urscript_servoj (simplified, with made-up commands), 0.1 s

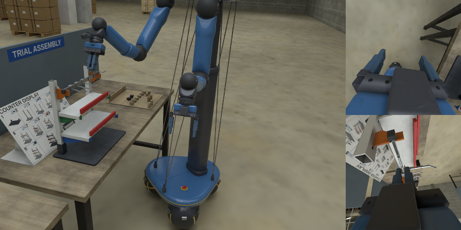R joints -17 31 101 13 -105 160, 614 -2 1142, 34 33 -88, -69 72 0, 12. L joints 45 0 112 0 -92 6, 378 513 963, 24 25 -94, 77 -64 3, 94. Torso joints 787. Base. Camera 963 1387 1537, -47 -77 -42, -86 50 4
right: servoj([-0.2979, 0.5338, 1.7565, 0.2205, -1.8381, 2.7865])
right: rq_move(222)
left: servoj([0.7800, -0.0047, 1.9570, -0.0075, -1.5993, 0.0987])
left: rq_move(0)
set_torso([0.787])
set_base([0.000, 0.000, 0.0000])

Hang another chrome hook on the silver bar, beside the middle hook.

right: servoj([-0.3045, 0.5483, 1.7123, 0.2160, -1.8083, 2.7851])
right: rq_move(255)
set_base([0.000, 0.000, 0.0002])
